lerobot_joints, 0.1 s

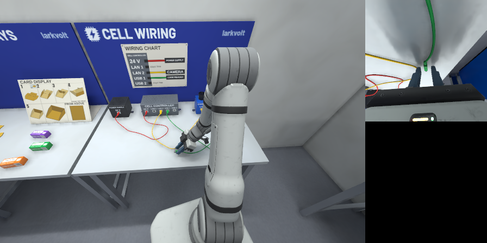R joints 17 25 134 -122 -45 30, 434 26 26, 9 61 -79, -99 14 0, 26. Torso joints 417. Base. Head -16 43. Camera 3 127 654, 70 -21 -68, -28 -96 0
{"j1.pos": 17.2, "j2.pos": 25.0, "j3.pos": 134.0, "j4.pos": -121.6, "j5.pos": -45.3, "j6.pos": 29.8, "grip.pos": 23, "t1.pos": 417.0, "forward.pos": 0.0, "left.pos": 0.0, "turn_left.pos": 0.0, "pan.pos": -16.5, "tilt.pos": 42.8}

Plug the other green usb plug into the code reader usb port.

{"j1.pos": 17.3, "j2.pos": 24.9, "j3.pos": 134.0, "j4.pos": -121.7, "j5.pos": -45.4, "j6.pos": 29.8, "grip.pos": 0, "t1.pos": 417.0, "forward.pos": 0.0, "left.pos": 0.0, "turn_left.pos": 0.0, "pan.pos": -16.4, "tilt.pos": 42.8}
